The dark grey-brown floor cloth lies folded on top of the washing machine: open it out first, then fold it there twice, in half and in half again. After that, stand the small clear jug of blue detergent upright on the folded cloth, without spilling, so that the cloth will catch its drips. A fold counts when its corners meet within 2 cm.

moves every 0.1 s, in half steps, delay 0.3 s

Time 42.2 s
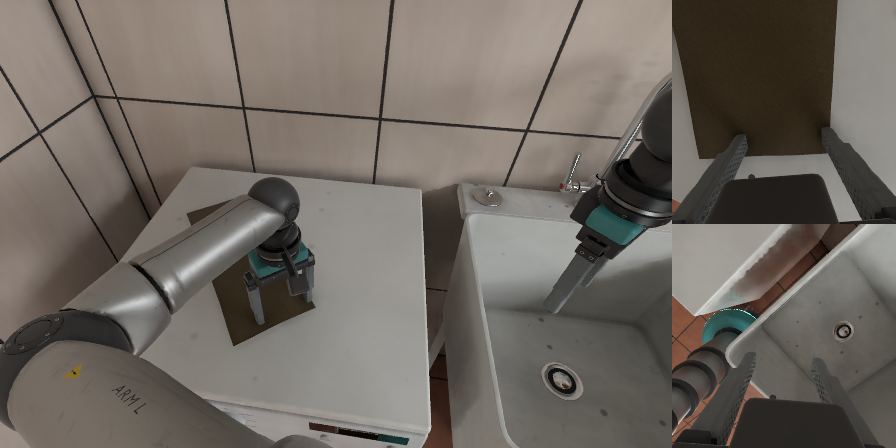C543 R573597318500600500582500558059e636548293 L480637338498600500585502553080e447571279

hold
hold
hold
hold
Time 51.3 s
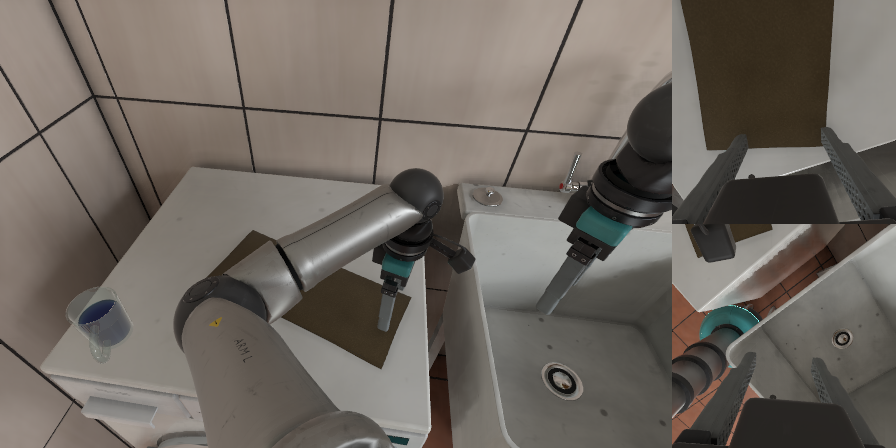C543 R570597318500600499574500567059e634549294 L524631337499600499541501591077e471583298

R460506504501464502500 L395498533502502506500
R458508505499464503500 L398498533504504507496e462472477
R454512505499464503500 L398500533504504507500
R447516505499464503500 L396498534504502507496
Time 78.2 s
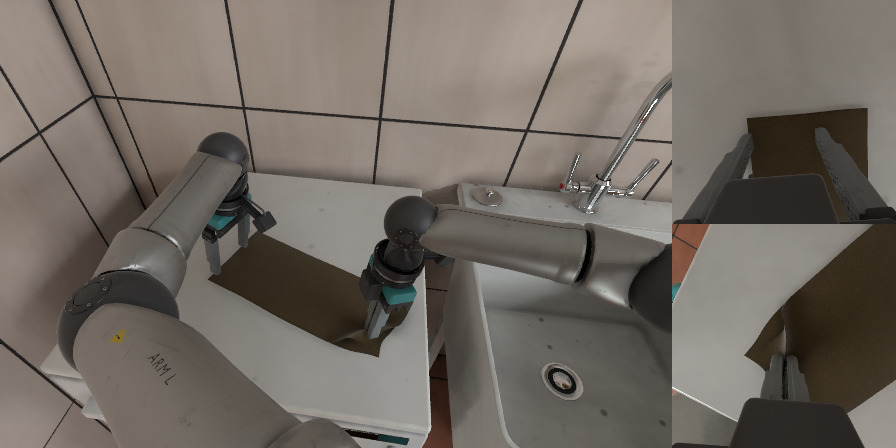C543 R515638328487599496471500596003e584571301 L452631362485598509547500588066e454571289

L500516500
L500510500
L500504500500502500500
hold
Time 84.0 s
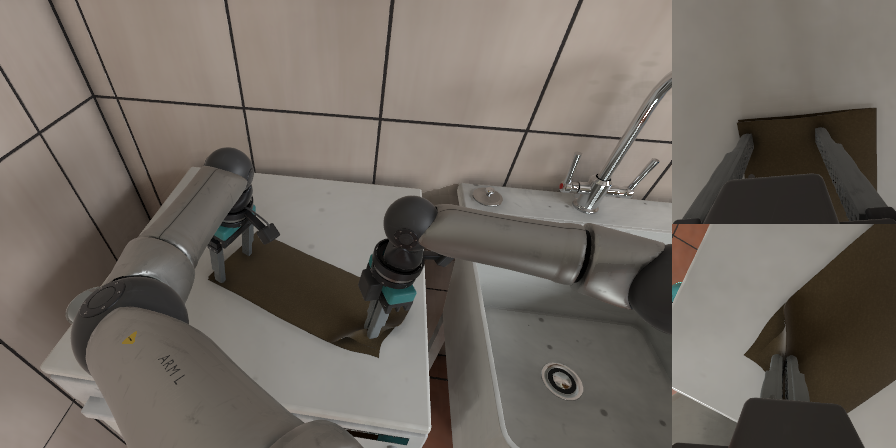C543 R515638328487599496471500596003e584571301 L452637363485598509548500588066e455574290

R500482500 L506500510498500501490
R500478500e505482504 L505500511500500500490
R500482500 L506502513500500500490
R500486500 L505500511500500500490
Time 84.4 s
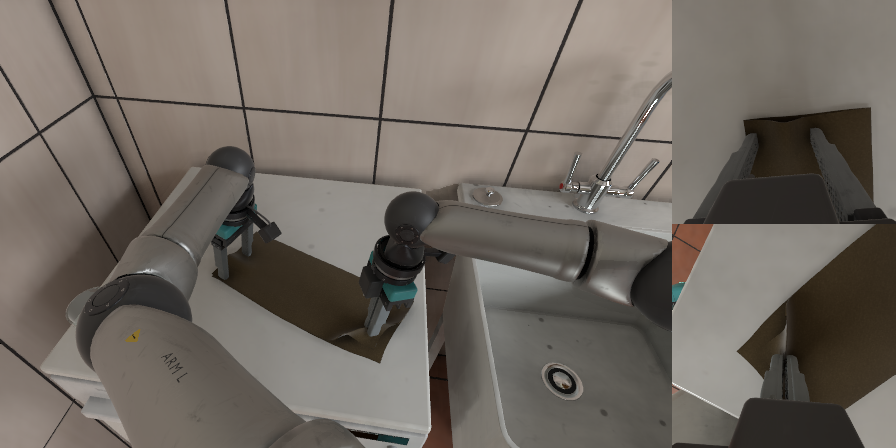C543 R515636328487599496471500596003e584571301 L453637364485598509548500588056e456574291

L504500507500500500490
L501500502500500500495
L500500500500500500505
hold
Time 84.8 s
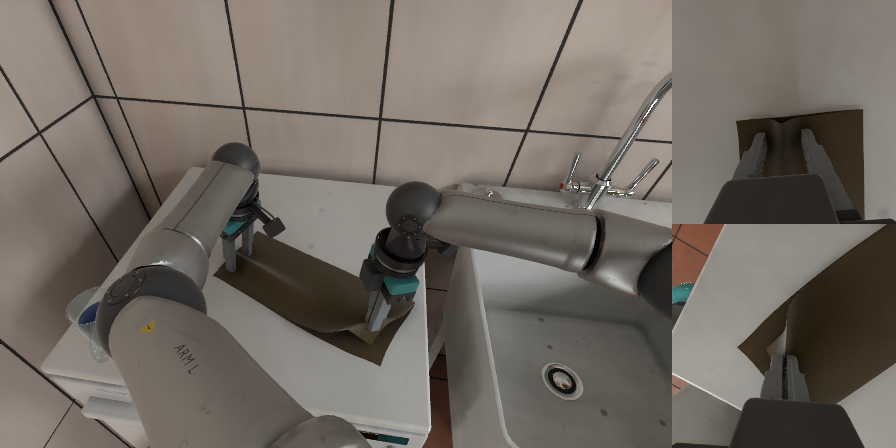C543 R515632328487599496471500596003e585568302 L454637366485598508548500588036e459574293

hold
hold
hold
hold
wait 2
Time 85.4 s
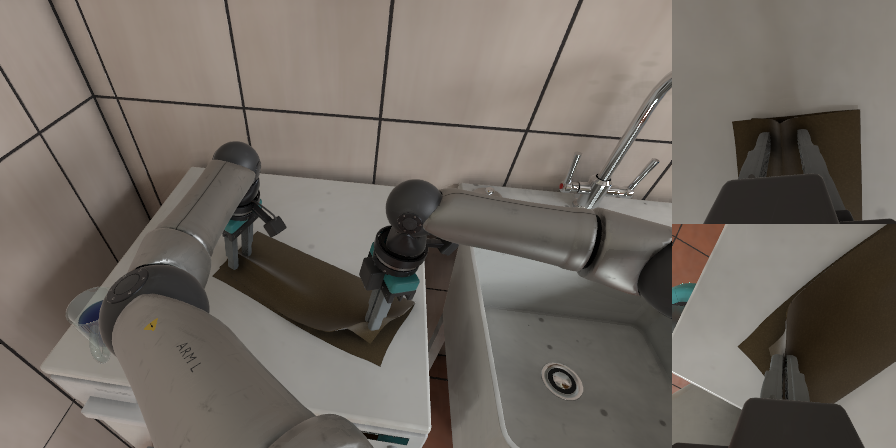C543 R515632328487599496471500596003e585568302 L454637366485598508548500588032e459574294

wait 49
L502500503500500500490
L504500510500500500490
L505500511500500500490
L505500508500500500490
L503500505
L501500502500500500497
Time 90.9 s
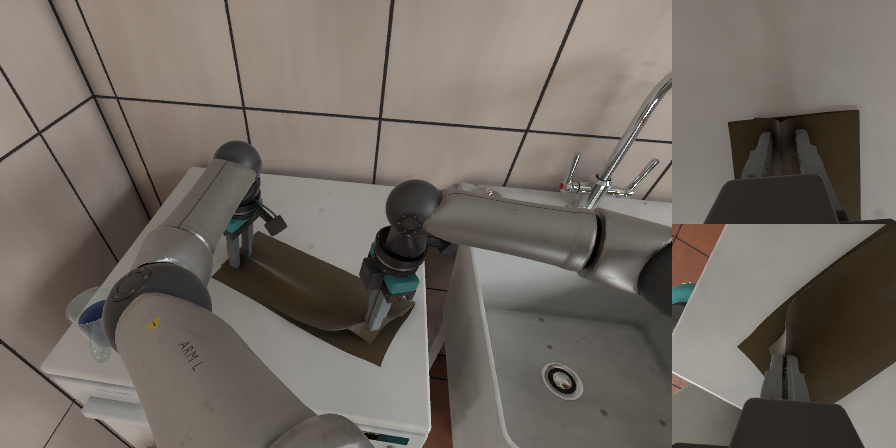C543 R515632328487599496471500596003e585568302 L455637367485598508548500588023e460574294

hold
hold
hold
hold
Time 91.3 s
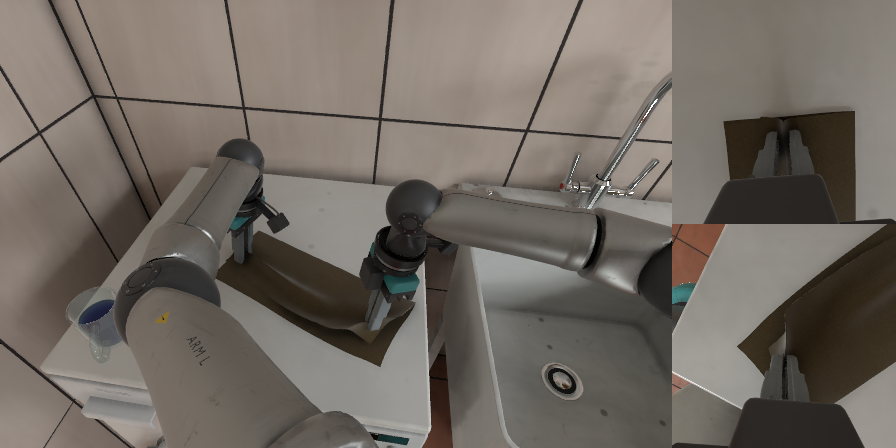C543 R515632328487599496471500596003e585568302 L455637368485599508548500588011e461574296

hold
L498500501500500500503
hold
L501500502500500500497
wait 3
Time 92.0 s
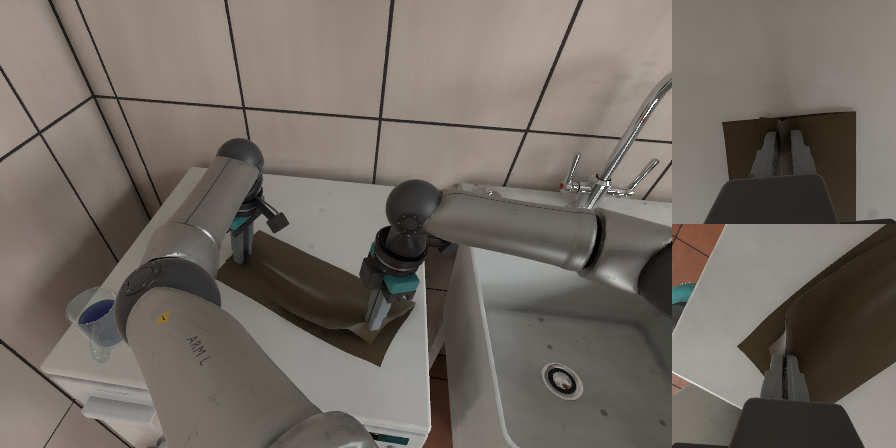C543 R515632328487599496471500596003e585568302 L455637368485599508548500588014e461574296

hold
hold
L500500500500500500503
hold
L500500500500500500497
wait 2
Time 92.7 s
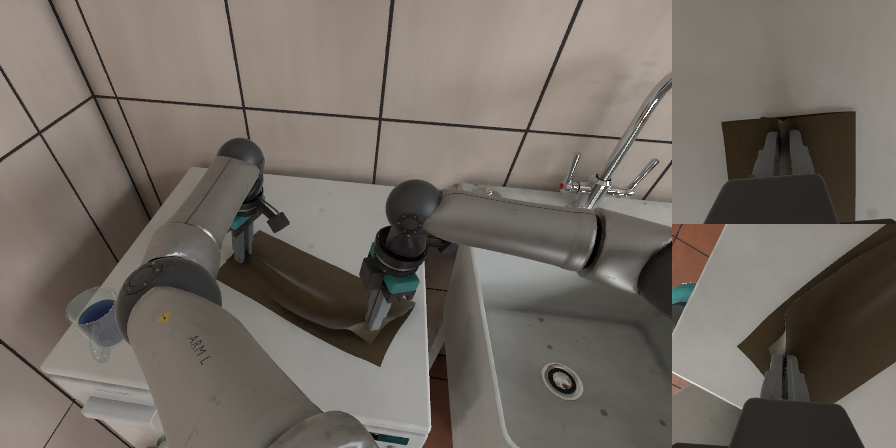C543 R515632328487599496471500596003e585568302 L456637368485599508548500588013e462574296

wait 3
L500500500500500500503
hold
hold
L500500500501500502497
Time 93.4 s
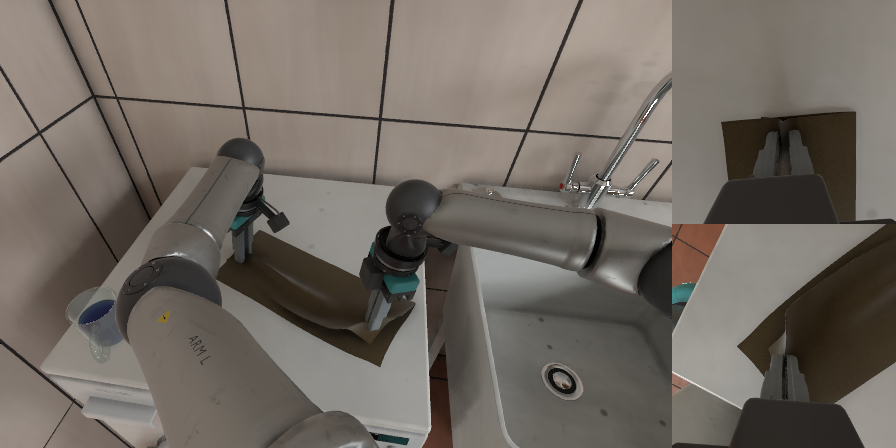C543 R515632328487599496471500596003e585568302 L456637368485599508548500588010e462574296

hold
L499500498500500500494
hold
L500500500500500500509
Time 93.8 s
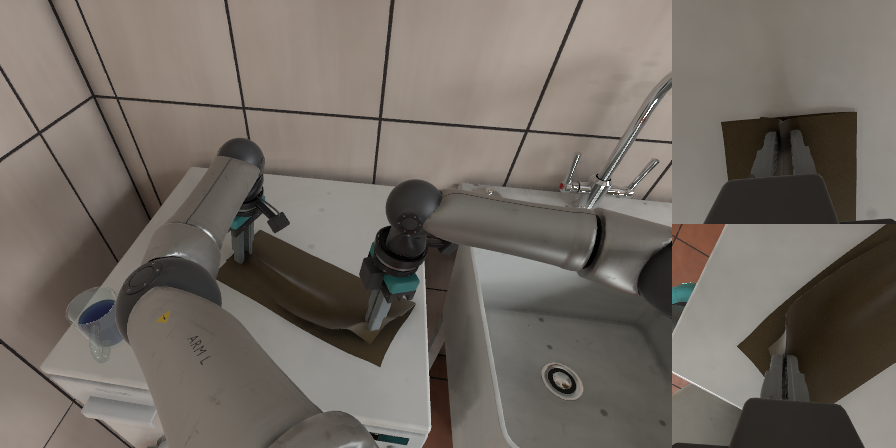C543 R515632328487599496471500596003e585568302 L456637369485598508548500588013e462574296

hold
hold
hold
hold
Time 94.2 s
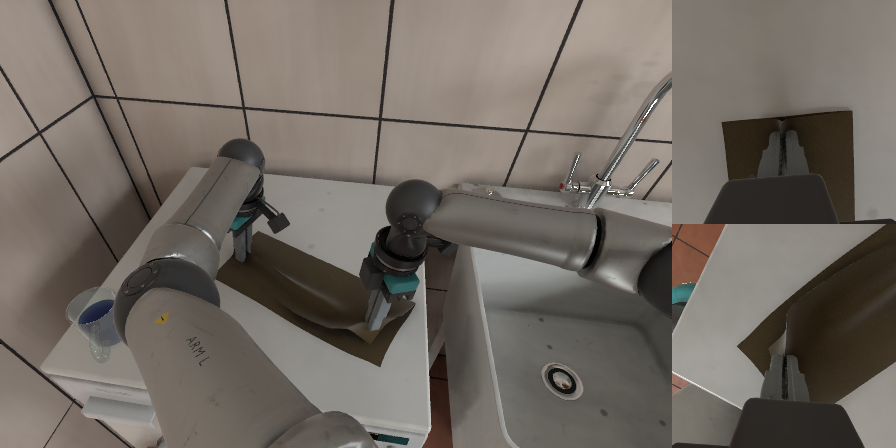C543 R515632328487599496471500596003e585568302 L456637368485598508548500588006e461574295

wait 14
L500498500
L498496501
L498496501
L500498500
hold
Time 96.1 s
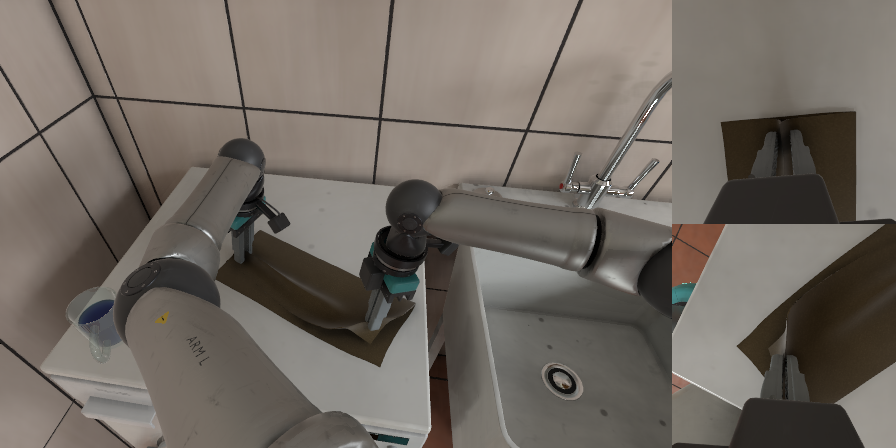C543 R515632328487599496471500596003e585568302 L456636368484598509548500588013e461574295

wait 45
L501500502500500500494
L502500503500500500487
L502500503
L502500503
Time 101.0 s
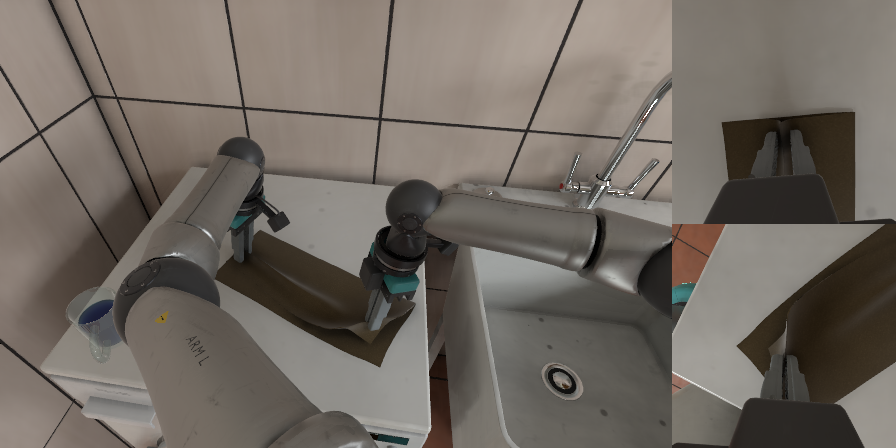C543 R515632328487599496471500596003e585568302 L456636369484598509548500588013e461574296

hold
hold
hold
hold
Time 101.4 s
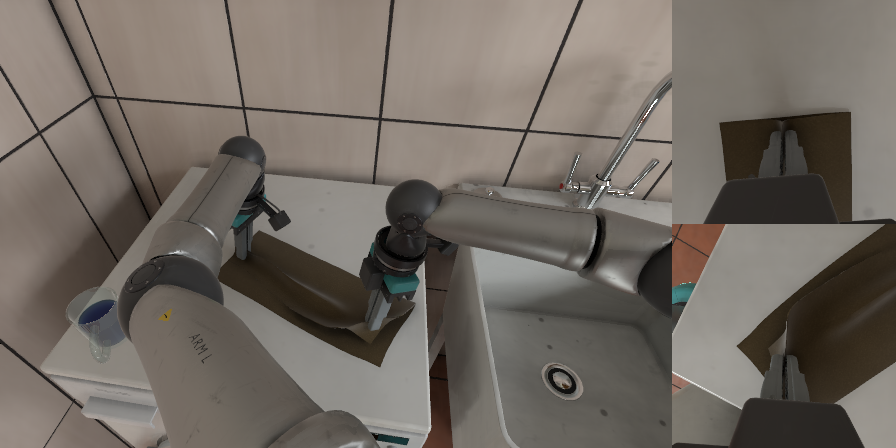C543 R515632328487599496471500596003e585568302 L456636369484598508548500588003e462574296

R503486505500496500500 L500484500e495486503
R504470510500494500500 L503466501
R506458513500492500500 L503452501
R506456513500492500500 L502448499
R506462513500492500500 L500454500
R504472510500494500500 L500470500
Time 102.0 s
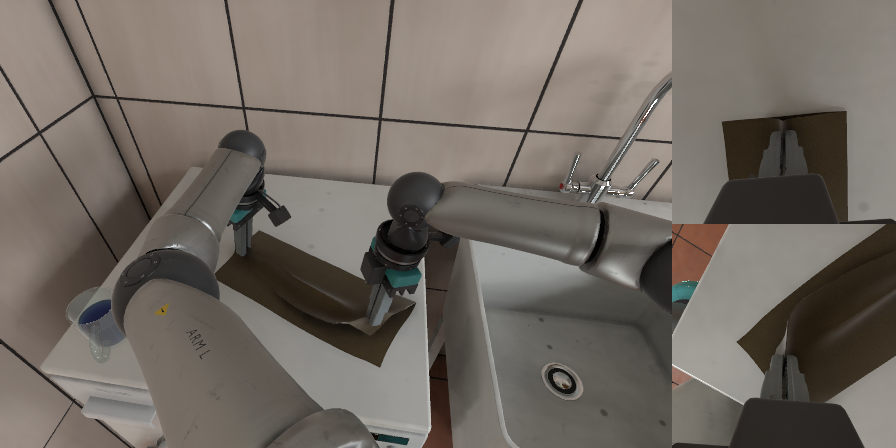C543 R516629329487599496469500595003e585566302 L456632369484598509548500588003e461571296

R500486504 L500484500
R500496500
hold
hold
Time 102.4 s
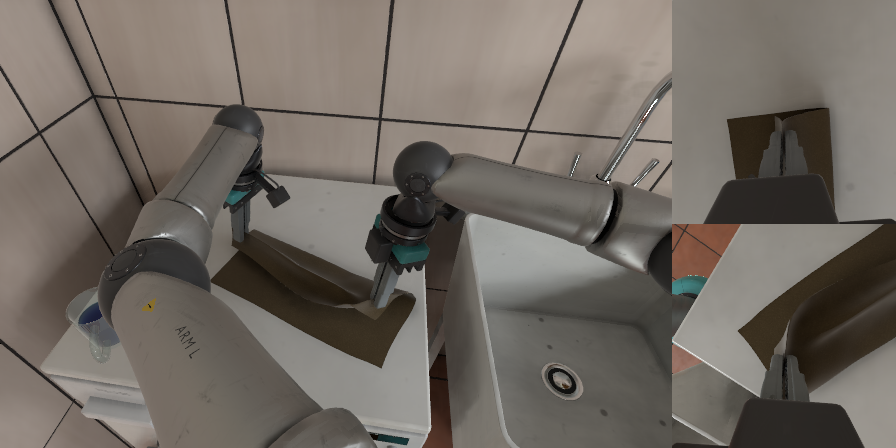C543 R517621331487599495463500593003e585562303 L456623369484598509548500588003e460568296

hold
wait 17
R503484512504498500500 L502484506502496499500
R507466526509498499500 L501466513505494497500
R511446543512498500500 L501448521508492495500
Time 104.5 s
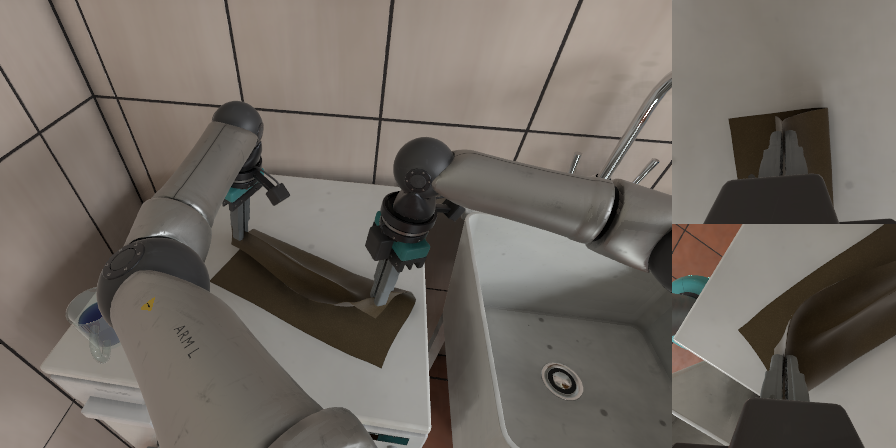C543 R517620331487599495463500593003e585561303 L456622369484598509548500588003e460568296

R514432553515496498500 L500436523510492494500
R515424557518494498500 L503426527513490494500
R514422560519494497500 L503424527513488494500
R515422561519496497500 L502424529513488494500
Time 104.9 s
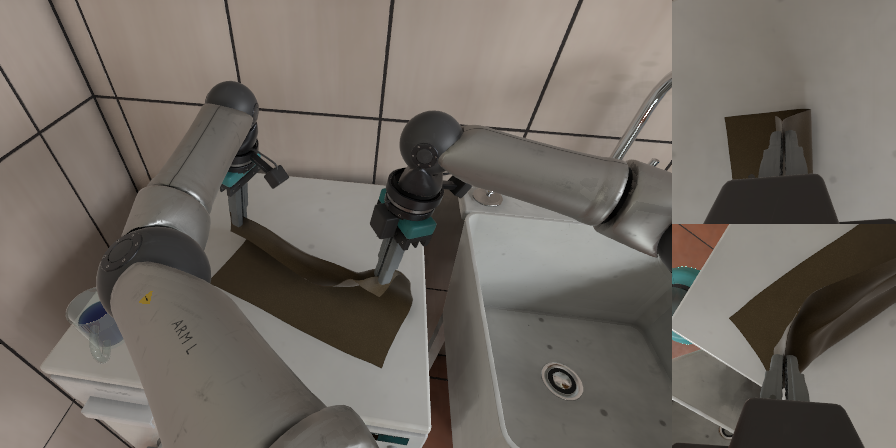C543 R518611338488599501462494592003e585557303 L457614372487598512544495590003e460566297

R512422561519496500500 L500426531513490494500
R512426561523494502500e501452494 L499430529517490497500
R513430558529490505500 L501434528519490500500
R514432560531490509500 L501436528519490500500
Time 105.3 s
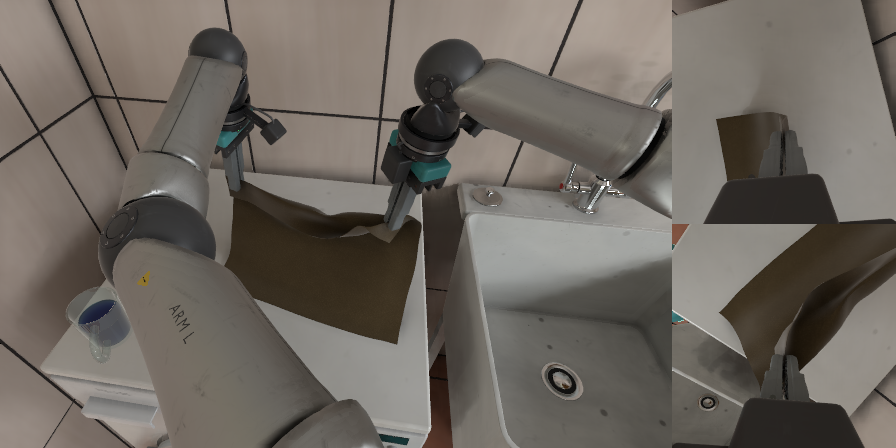C543 R521594351489598515458482589003e583547303 L457598378490597520536484592003e462559300

R511434559531490509500 L503436531517490501500
R511434562531490509500 L501436532518488503500
R509434560531490509500 L502438529520488502500e506472506
R512444556530492507500 L502446525518490503500
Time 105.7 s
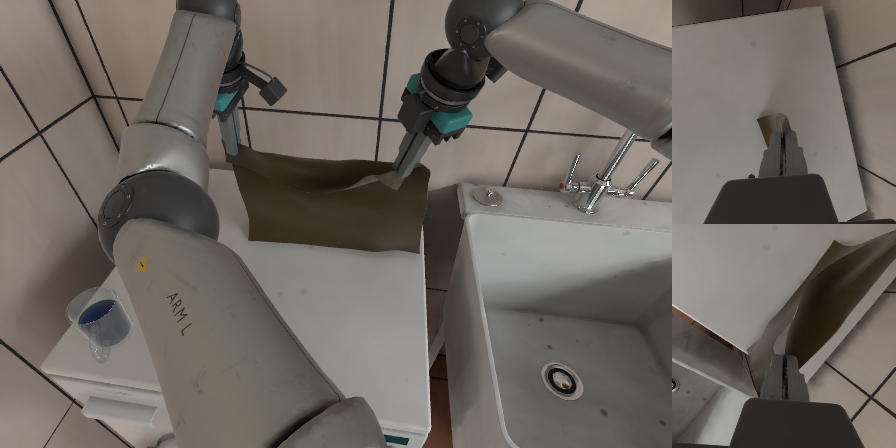C543 R524579364483593534454462580003e586539302 L457583384489594532529472591003e464554302

R510458553528492506500 L502460525515492502500
R508478550525494506500 L502478522512494500500
R506492543521496503500 L502492518509494499500
R503500524513498501500 L499498510506496498500
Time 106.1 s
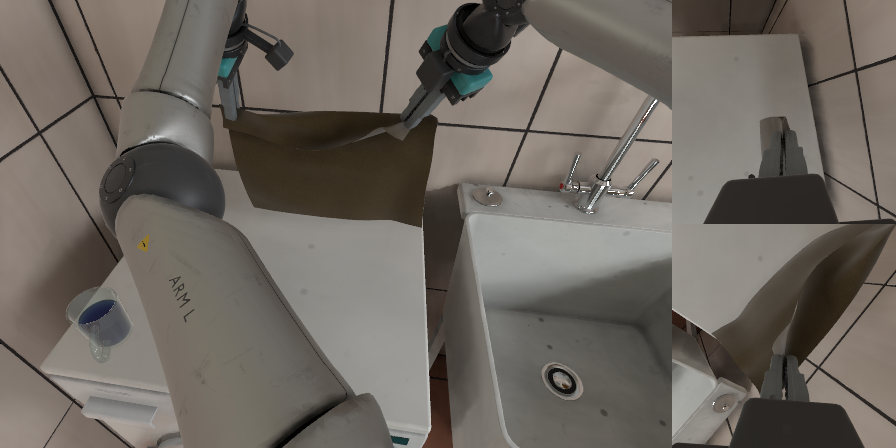C543 R527566376476582552451443566003e590535302 L457570390485589543522460589003e466548303

hold
R500500500
hold
hold
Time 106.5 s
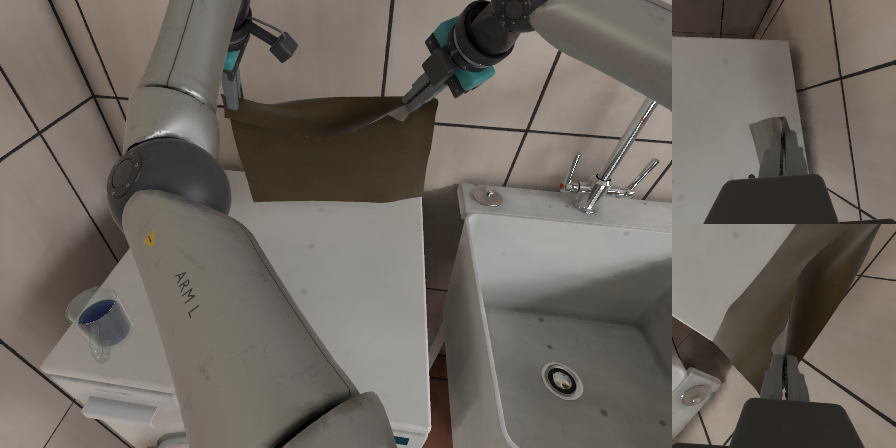C543 R528564383472575561450435557003e593537303 L458569393484586548519455587003e467548304

hold
hold
hold
hold
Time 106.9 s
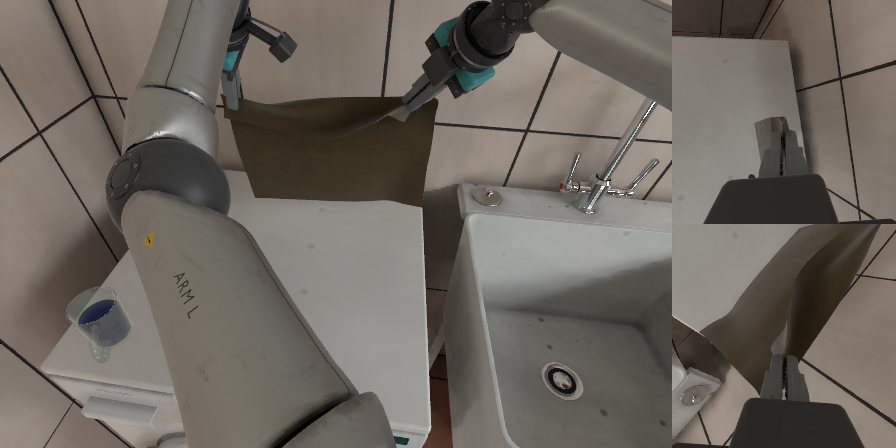C543 R528564383472574561450435557003e593537303 L458569393484586548519455587003e467548304

hold
hold
hold
hold
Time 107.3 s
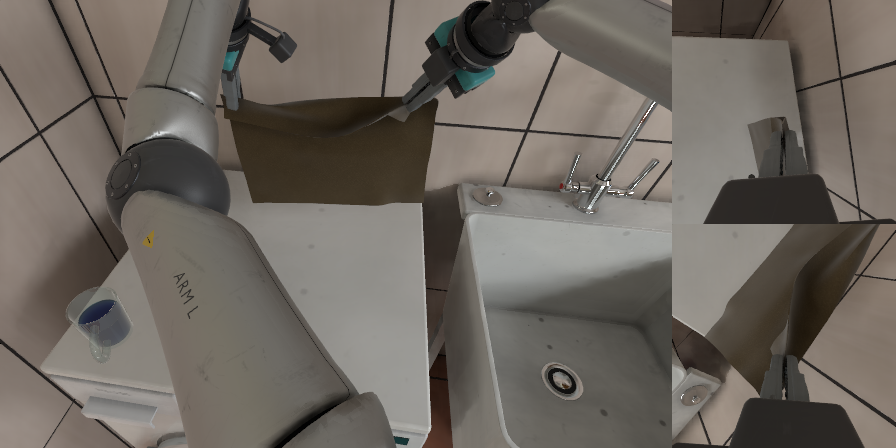C543 R528564383472574561450435557003e593537303 L458569393484586548519455587003e467548304

hold
hold
hold
hold
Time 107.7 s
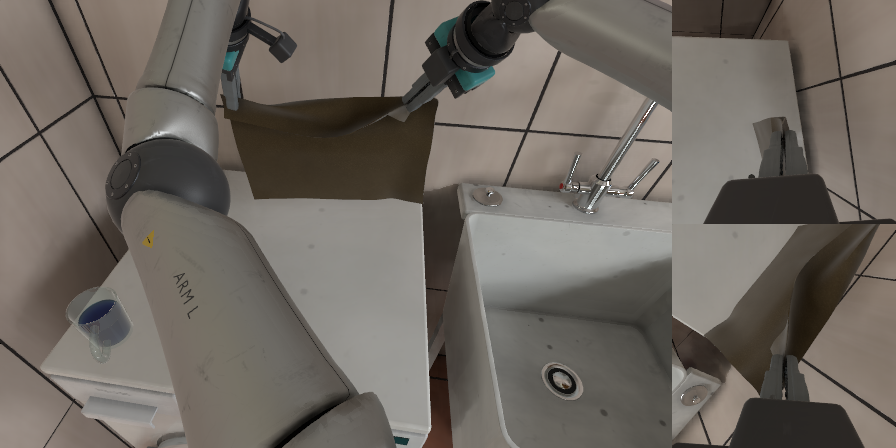C543 R528564383472574561450435557003e593537303 L458569393484586548519455587003e467548304

hold
hold
hold
hold
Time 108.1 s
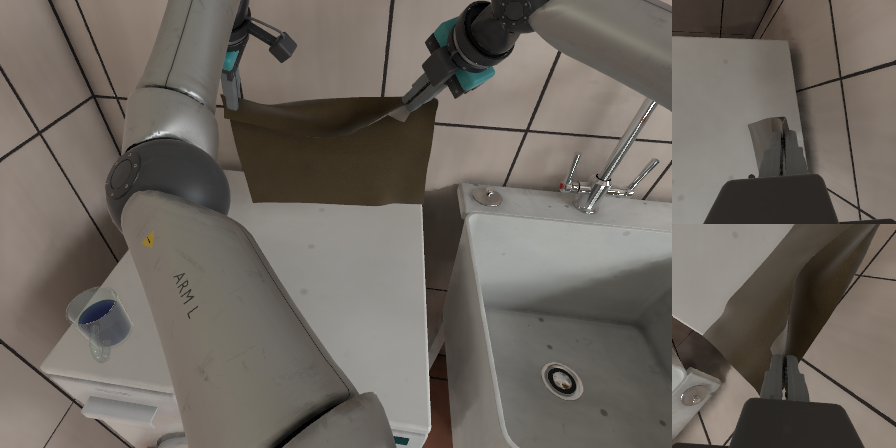C543 R528564383472574561450435557003e593537303 L458569393484586548519455587003e467548304

hold
hold
hold
hold
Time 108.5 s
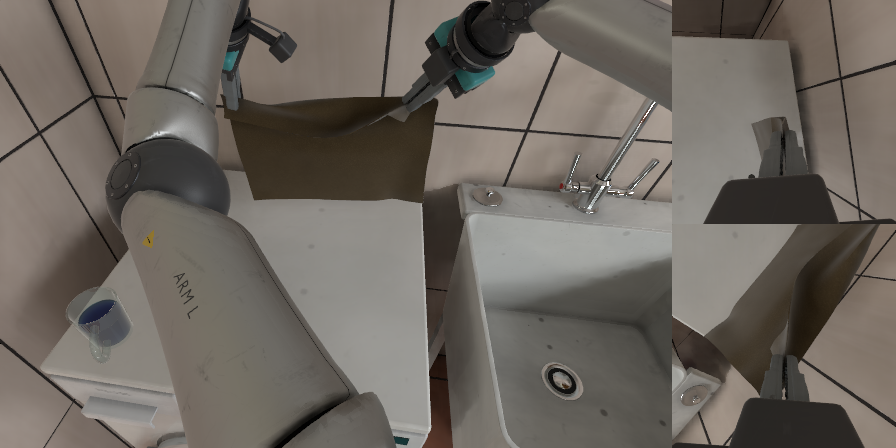C543 R528564383472574561450435557003e593537303 L458569393484586548519455587003e467548304

hold
hold
hold
hold
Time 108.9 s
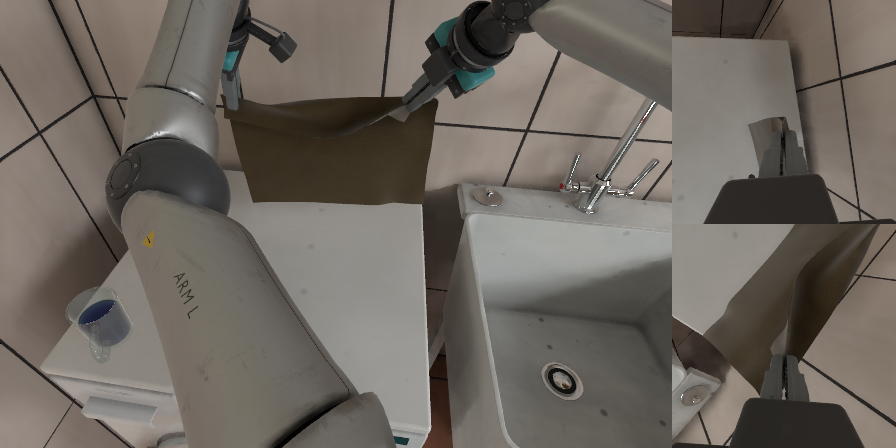C543 R528564383472574561450435557003e593537303 L458569393484586548519455587003e467548304

hold
hold
hold
hold
hold
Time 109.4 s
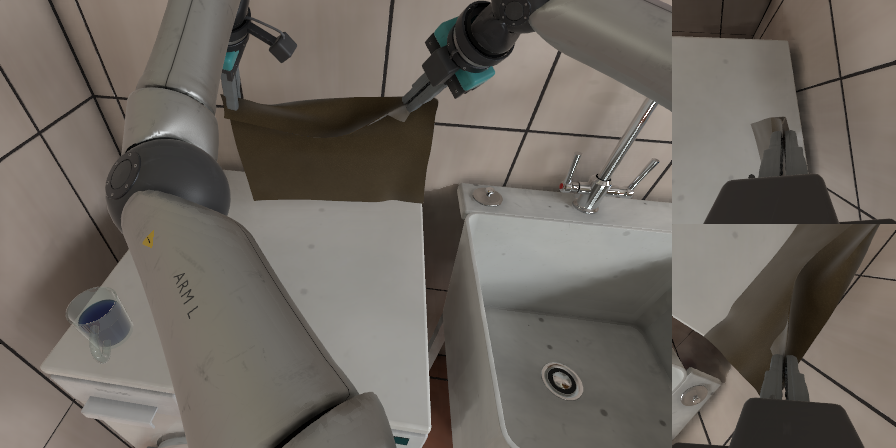C543 R528564383472574561450435557003e593537303 L458569393484586548519455587003e467548304

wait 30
R498522501499500498500 L500512500497500499500
R497544499496500498500 L498526501
R496560500494500499500 L497534502497500499500
R496564498493500497500 L494536499497500499500
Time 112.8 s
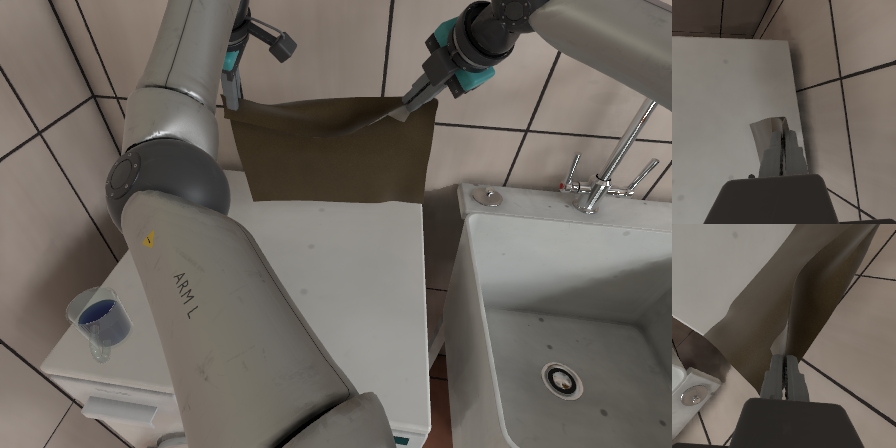C543 R528564383472574561450435557003e593537303 L458569393484586548519455587003e467548304

R496566493492500495500 L496538493496500498500
R495564484490500495500e496520500 L495542484492500498500
R494558464482500495500 L493546467482500495500
R492550446476498492500 L494548449476498492500
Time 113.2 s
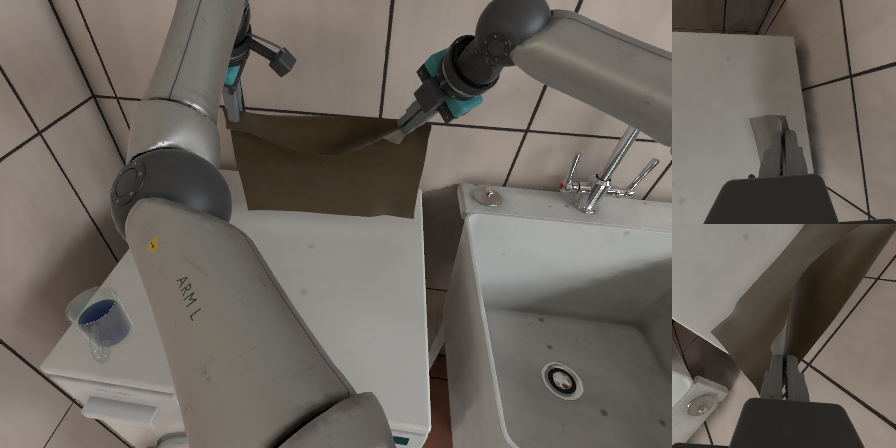C543 R527575383474577558449438560003e592542304 L457575393484588545519457589003e467550304

R491548437472498489500 L492550439471498492500
R490544435469498489500 L492550439470500490500
R491544433472500489500 L491552437473500491500
R491544433475500490500 L491550437476500492500
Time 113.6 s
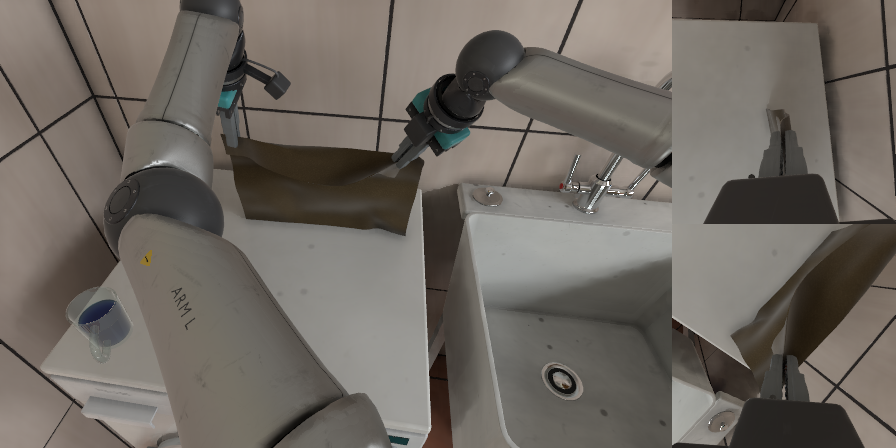C543 R526588376477585548446448566003e591546304 L456585387488593535517467593003e464554302

R490546431476500489500 L492550434481500493500
R491546433478500488500 L492552434487500494500
R491548430478500488500e485516498 L491552433487500494500
R491548430476498489500e482514497 L493552433487500494500e461514453
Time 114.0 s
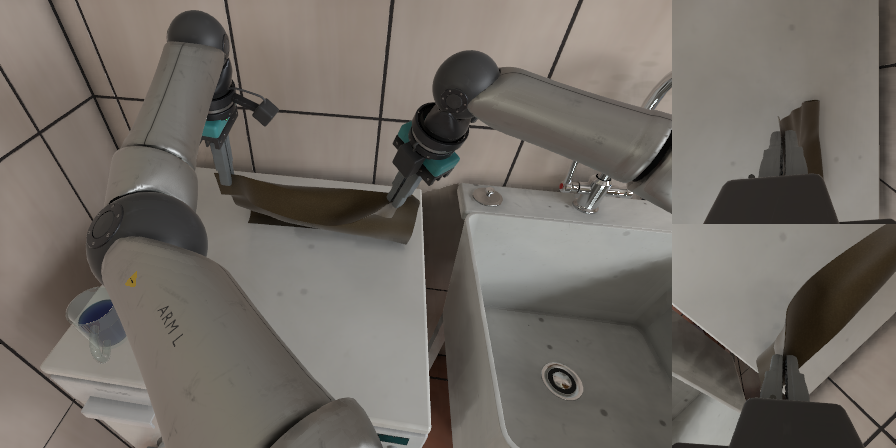C543 R524598362484594529443467575003e587549304 L454596373493598516515485598003e460558299

R492546432478500488500 L493550433487500494500
R491544433479500489500 L492548434487500494500
R489540438486500492500 L491542440
R492532446492500495500 L492534446496500498500
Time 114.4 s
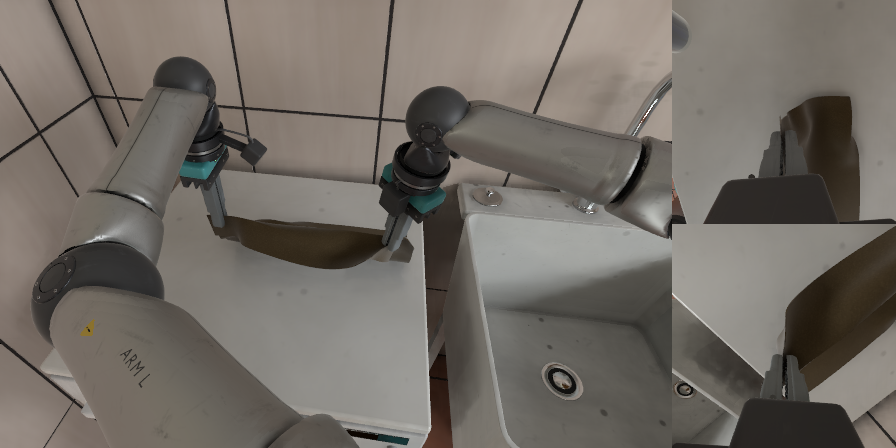C543 R522609347493599513440485579003e584552303 L452608359497600506515494599003e452563289

R493530448 L495530447
R493530448497500499500 L493530448
R494530449497500499500 L493530448
R494526449497500499500 L494528449
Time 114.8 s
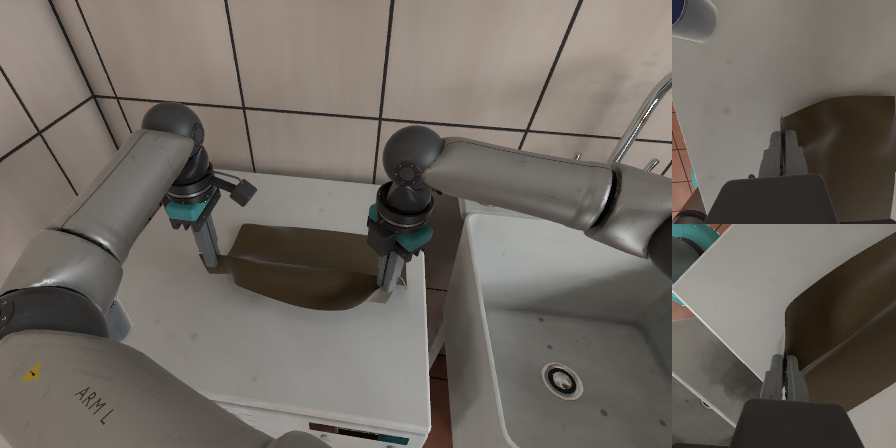C543 R520617334499600503440497580003e582557303 L450617346500600500515500599003e445564278

R494522457497500499500 L494524457
R496518467 L495518465
R498512482499500498500 L498510482
hold
